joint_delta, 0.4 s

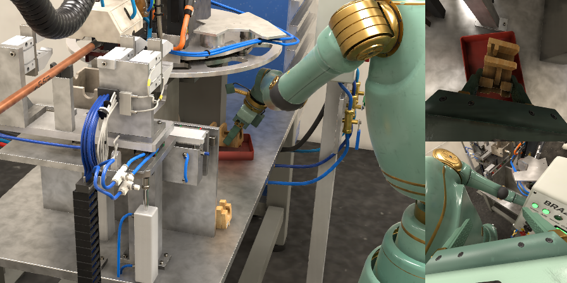R joints 100 42 -40 139 -89 86 -14, 281 -44 568, 0 76 -65, 100 6 7, 110. L joints 54 2 -45 45 26 -85 -78, 645 182 50, 36 33 -87, 66 -75 -1, 57. Torso joints 264. Camera -959 1200 904, 78 -46 -42, -50 -87 3

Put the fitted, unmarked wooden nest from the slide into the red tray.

R499500499499500500498500 L510484481426480573489489
